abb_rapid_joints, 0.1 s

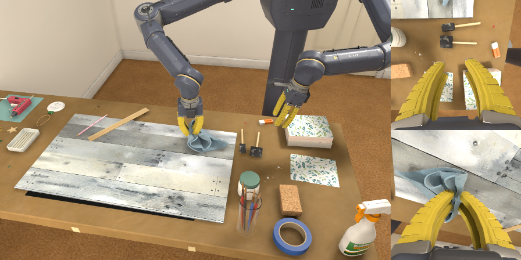R joints 26 76 -48 105 97 -87 56, 420 -539 814, 0 0 -100, -6 -100 0, 7. L joints 72 -2 -91 86 102 -88 10, 486 -209 889, -7 -25 -97, -97 24 0, 42. Camera 1334 -637 1607, -76 10 -65, 14 99 -1
T_ROB_R: MoveAbsJ [25.7,75.7,-48.5,105.5,96.6,-86.8,55.8], vmax, fine, tool0;
T_ROB_R: g_MoveTo 6.6;
T_ROB_L: MoveAbsJ [71.9,-1.6,-90.7,86.3,102.2,-88.2,9.6], vmax, fine, tool0;
T_ROB_L: g_MoveTo 41.5;

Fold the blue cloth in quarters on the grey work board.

T_ROB_R: MoveAbsJ [23.2,75.4,-48.4,100.4,94.7,-82.0,49.6], vmax, fine, tool0;
T_ROB_R: g_MoveTo 5.6;
T_ROB_L: g_MoveTo 40.3;
